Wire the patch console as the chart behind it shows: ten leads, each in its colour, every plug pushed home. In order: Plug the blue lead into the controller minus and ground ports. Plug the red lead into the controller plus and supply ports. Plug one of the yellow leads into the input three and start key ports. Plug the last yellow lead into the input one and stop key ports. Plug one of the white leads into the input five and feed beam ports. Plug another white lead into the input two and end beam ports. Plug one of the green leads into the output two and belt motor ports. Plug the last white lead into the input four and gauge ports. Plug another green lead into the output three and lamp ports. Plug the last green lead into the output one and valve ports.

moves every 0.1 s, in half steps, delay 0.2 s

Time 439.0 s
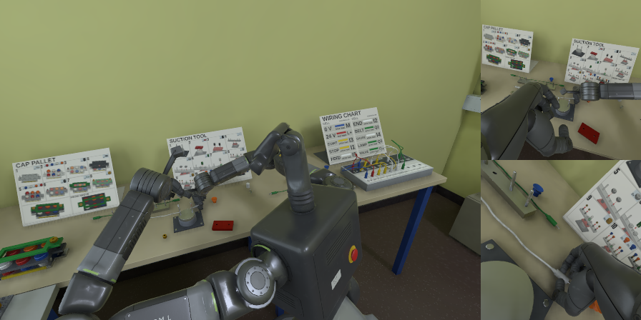C528 R443681480501600500450500587001t517534605i518558607m506544572r490540564l479539558e530616481 L453608409544576547573500431018t516477606i517430608m507457575r490460566l478461559e431605300

Rm500500497r500500497l500500498 L504498502
R502492498i500496499m500500497r500500497l500500498 L502500508
R502486500t500504498m500500497l500500498 L502504516
R502476500m500500497r500501497l500501498 L500506526
R502470500 L500508530
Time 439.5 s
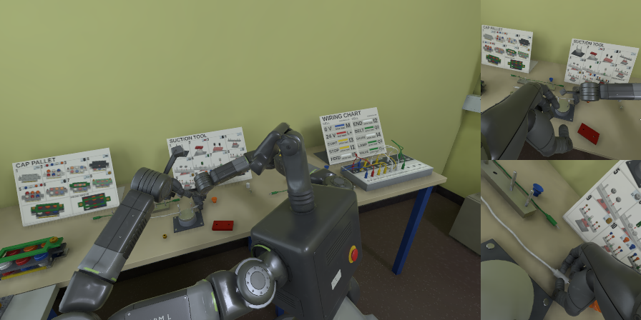C528 R443681479501600500450500587001t518534606i519557608m506544567r490540560l479540554e530616481 L453608410544576547573500431018t516477606i517430608m507457575r490460566l478461559e431605300

R502454500498500504500t501505498i501495498m500501498l500501498 L500510534e492488524
R502438502498500506500m500501498r499501499 L500510532e492490524
R504416502498500510500 L500510532e492492524
R506398500496500514500 L502512530e492494524
R504392500494500516500r500501499l500501499 L500516528
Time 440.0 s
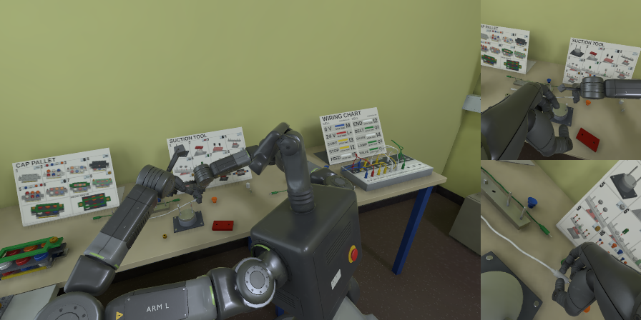C528 R443669479498600500450499587001t517535606i519557608m506545563r490541557l478541552e532611482 L452611418544576547573500431018t516477606i517430608m507457575r490460566l478461559e429602306

R504388500494500516500 L500516528
R504392500494500516500 L500520528
R504390502494500516500 L500520528500500500500
R502388502494500516500 L500520528
R504390502494500516500 L500518526
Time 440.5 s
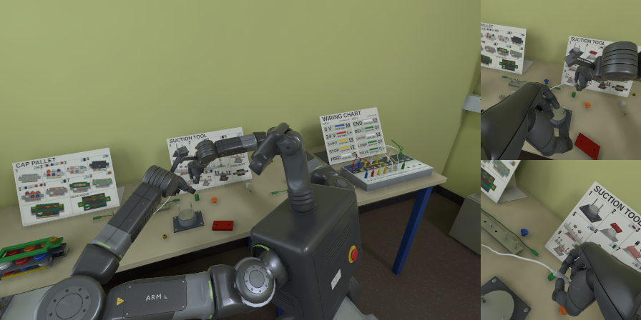C528 R443641479483598495450496587001t517534606i519557608m506545563r490542556l478542551e539601484 L451616426544576547573500431018t516477606i517430608m507457575r490460566l478461559e427601312

R504390500494500516500 L502518526
R506390500494500516500 L502520528
R512392500494498516500 L500520528
R520392500492496516500 L500520526
R532396500490492516500 L500518526
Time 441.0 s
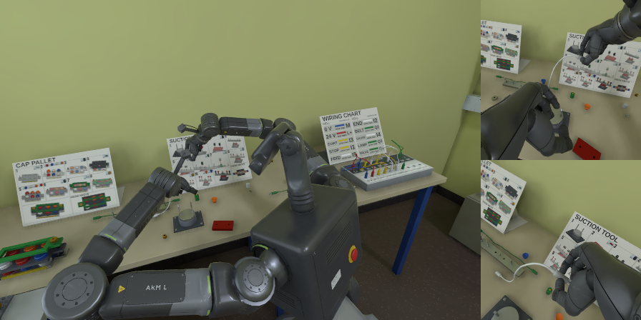C528 R443612479469595490451493587001t517534606i519557608m506545563r490542556l478542551e544591483 L451622433544576547572500431018t516477606i517430608m507457575r490460566l478461559e425602319

R544398498488490514500 L500520526
R556406496488488514500 L502520528
R566410496486486514500 L500520528e494500526
R574420497484482512500 L500520526e496496526
R580422495484480510500 L500518526
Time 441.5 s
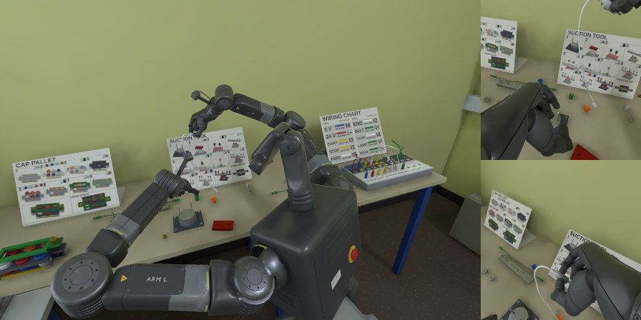C528 R452586478458588479445494583001t517534606i519557608m506545563r490542556l478542551e553584483 L451628440544576547573500431018t516477606i517430608m507457575r490460566l478461559e424603325

R584428493484478510500 L500516522
R582430493484480510500 L502512518
R570442496486482508500e542496506 L510508520498500502500
R556452496490486506500e532494502 L522508524496500504500
R532472498494492504500e512500502 L532510532496500504500
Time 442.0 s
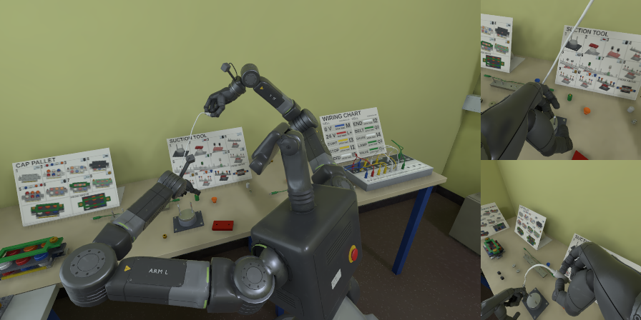C528 R473567476455579459431499573001t517534606i519557608m506545563r490542556l478542551e567584487 L450633447544577547573500431018t516477606i517430608m507457575r490460566l478461559e423603331

L538514540496500506500
L540516544494500506500
L540514544494500506500
L536510536494500506500
L530506526
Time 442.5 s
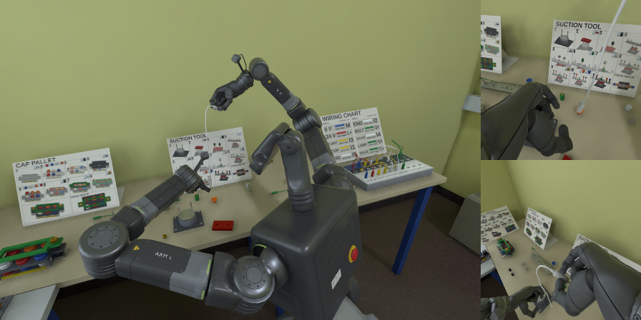C528 R478562475456577454428500569001t517534606i519557608m506545563r490542556l478542551e571584487 L459637457541581543572500431018t516477606i517430608m507457575r490460566l478461559e424600345

L516502514498498502500
L506500504
R500498496
hold
hold
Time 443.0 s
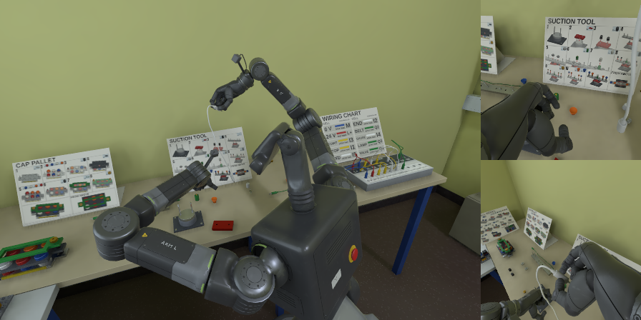C528 R478562475456577454428500569001t517534606i519557608m506545563r490542556l478542551e571583487 L464638462539583541573500431018t516477606i517430608m507457575r490460566l478461559e426599355

hold
R500498496 L500498496
L498498496
hold
R500498496 L500498496
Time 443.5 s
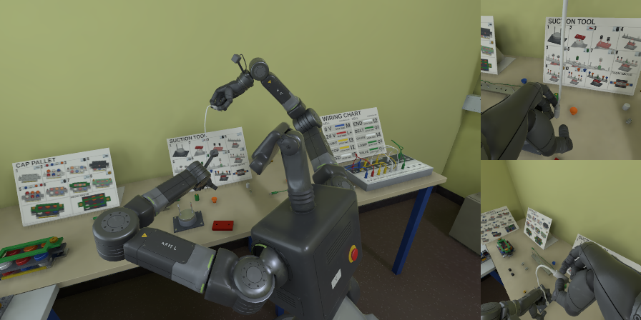C528 R478562475456577454428500569001t517534606i519557608m506545563r490542556l478542551e571583487 L464638461538583541573500431018t516477606i517430608m507457575r490460566l478461559e426599355

Le502492498
hold
hold
hold
Rt502504499i501495497r500501500
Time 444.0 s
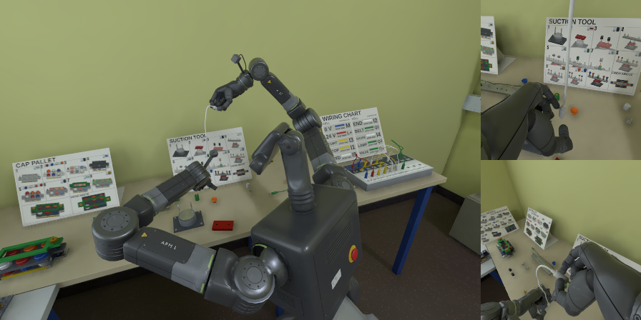C528 R478562475456577454428500569001t517534606i519557608m506545563r490542556l478542551e571583487 L464638461538583541573500431018t516477606i517430608m507457575r490460566l478461559e426598354

hold
hold
hold
hold
hold
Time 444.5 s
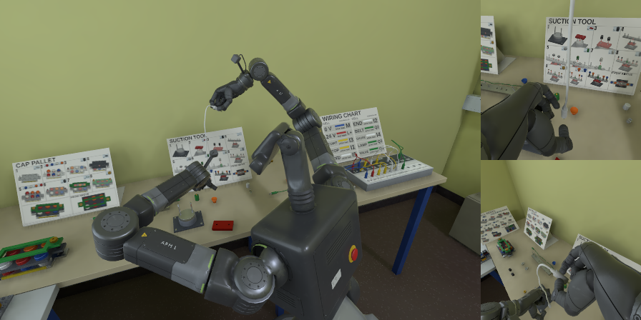C528 R478562475456577454428500569002t518534607i519556607m506545563r490543556l478542551e571583487 L464638461539583541573500431018t516477606i517430608m507457575r490460566l478461559e427598354

hold
hold
hold
hold
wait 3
Rt500505497
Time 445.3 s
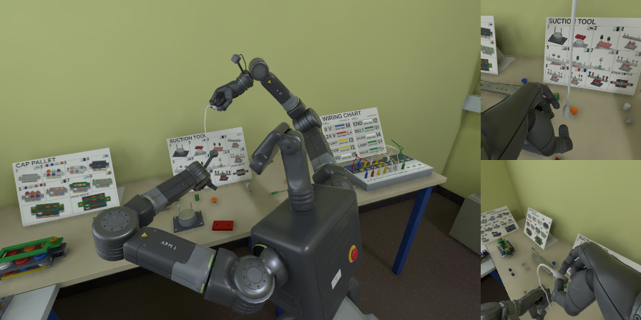C528 R478562475456577454428500569002t518534607i519556607m506545563r490543556l478542551e571583487 L464638461539583541573500431018t516477606i517430608m507457575r490460566l478461559e427598354

hold
hold
hold
hold
hold
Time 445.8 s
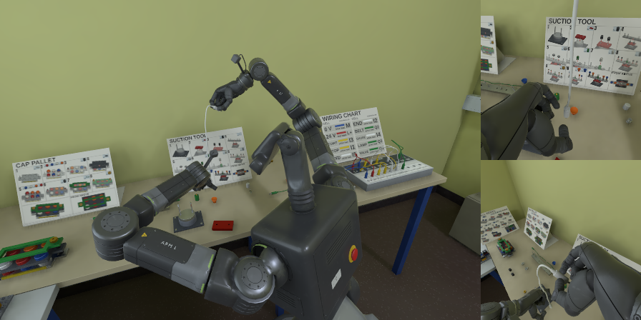C528 R478562475456577454428500569001t518534606i519556607m506545563r490543556l478542551e571583487 L464638461539583541573500431018t516477606i517430608m507457575r490460566l478461559e427598354

hold
L500498500
L500498504500502504500
L500498508500502506500
L502496510
L504496510500500504500
L506498508
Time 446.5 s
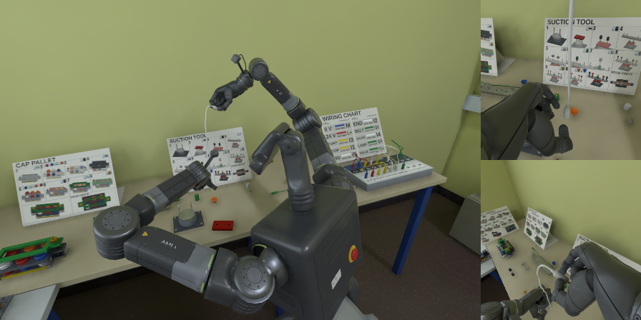C528 R478562475456577454428500569001t518534606i519556607m506545563r490543556l478542551e571583487 L464638462537584540572501431018t516477606i517430608m507457575r490460566l478461559e427598355

L506498506
L504498504
hold
L502498498
hold
